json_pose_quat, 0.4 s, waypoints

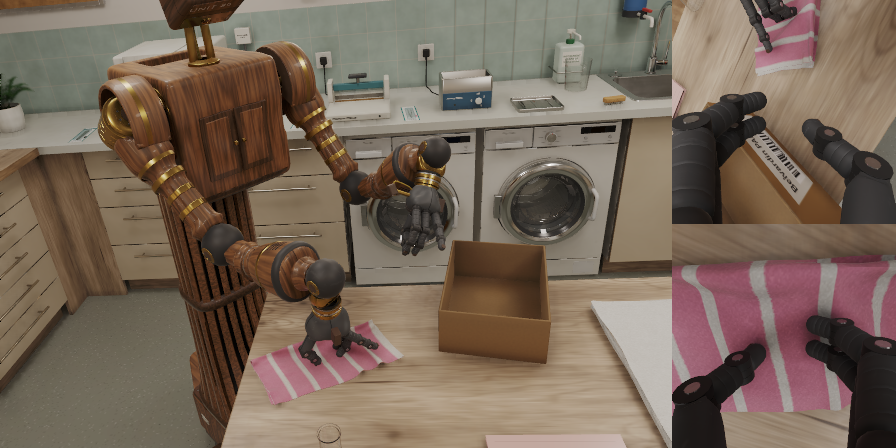R 594 -119 18, -20 7 -98, 32 95 1, 35, tips 0 -25 144, 23 28 147, 0 27 146, -23 101 131. L 593 152 165, 20 -60 -77, -84 29 -45, 32, tips 0 26 145, 23 -24 147, 0 -24 147, -23 -103 129. Camera 1355 -665 827, -69 55 -47, 65 75 -9
{"right": {"position": [0.594, -0.119, 0.018], "rotation": [0.103, -0.160, -0.982, -0.019], "gripper": 0.035, "thumb": [0.000, -0.025, 0.144], "index": [0.023, 0.028, 0.147], "middle": [0.000, 0.027, 0.146], "ring": [-0.023, 0.101, 0.131]}, "left": {"position": [0.593, 0.152, 0.165], "rotation": [0.076, 0.495, -0.801, 0.329], "gripper": 0.032, "thumb": [0.000, 0.026, 0.145], "index": [0.023, -0.024, 0.147], "middle": [0.000, -0.024, 0.147], "ring": [-0.023, -0.103, 0.129]}}

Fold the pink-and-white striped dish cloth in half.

{"right": {"position": [0.593, -0.120, 0.014], "gripper": 0.029, "thumb": [0.000, -0.019, 0.145], "index": [0.023, 0.019, 0.147], "middle": [0.000, 0.018, 0.147], "ring": [-0.023, 0.105, 0.127]}, "left": {"position": [0.594, 0.152, 0.165], "rotation": [0.076, 0.495, -0.801, 0.328], "middle": [0.000, -0.023, 0.147], "ring": [-0.023, -0.102, 0.129]}}
